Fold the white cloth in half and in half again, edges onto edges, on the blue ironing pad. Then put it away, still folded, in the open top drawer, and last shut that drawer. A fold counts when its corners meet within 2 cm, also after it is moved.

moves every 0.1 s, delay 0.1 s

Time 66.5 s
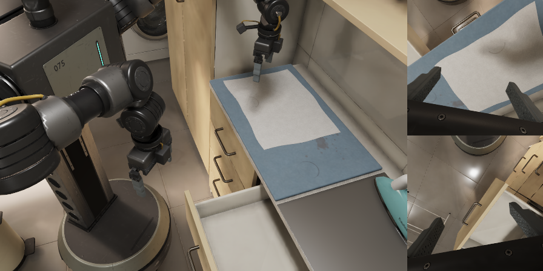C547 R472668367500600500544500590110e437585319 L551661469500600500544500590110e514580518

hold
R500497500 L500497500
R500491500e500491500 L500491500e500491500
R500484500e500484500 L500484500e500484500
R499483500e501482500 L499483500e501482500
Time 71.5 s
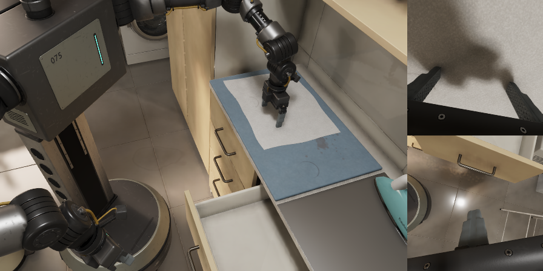C547 R459696325543590505568472433000e384613285 L566713470500600500532500405110e528613508

L499500498
L496501494
L493502488
L489502483
L486502478
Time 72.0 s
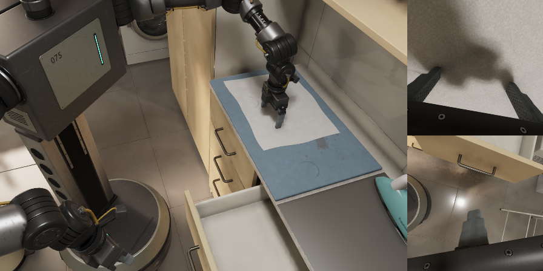C547 R459696325543590505568472433000e384613285 L565713468500600500532500405110e528613507

L484502475500500501500
L483502473
L482502471
L483502473500500500500
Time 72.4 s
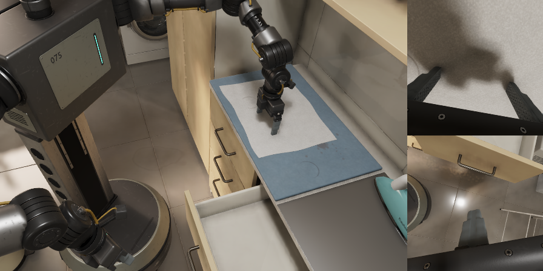C547 R459696325543590505568472433000e384613285 L559713459500600500533500405110e528614503

L485502477
L488502482
L491502486
L494502491
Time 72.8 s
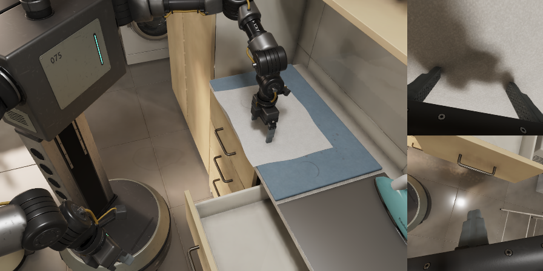C547 R459696325543590505568472433000e384613285 L554713451501600500533500406110e528614498

hold
hold
hold
L498490497500503500500
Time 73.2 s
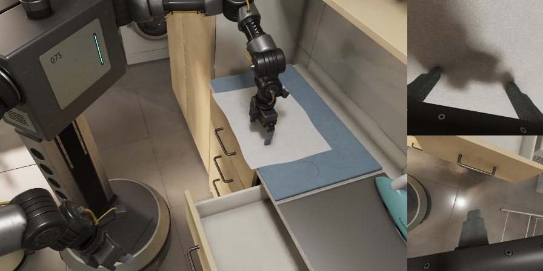C547 R459696325543590505568472433000e384613285 L552713448500600500533500406110e528614496

L496478493502506499490
L494471485505515495460
L490473478508524493460
L487480472511532492460
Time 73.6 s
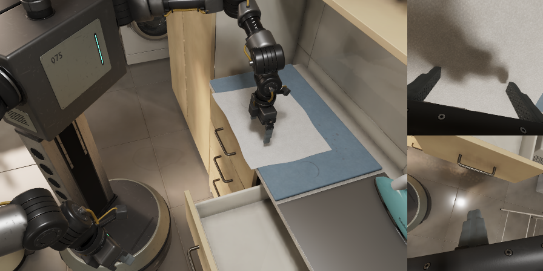C547 R459696325542590505568472433000e384613285 L551706445503600503524502403105e528609494

L486487469513535492469
L486491467515536492500e486483441
L486492466517536493500
L485494465519535494500
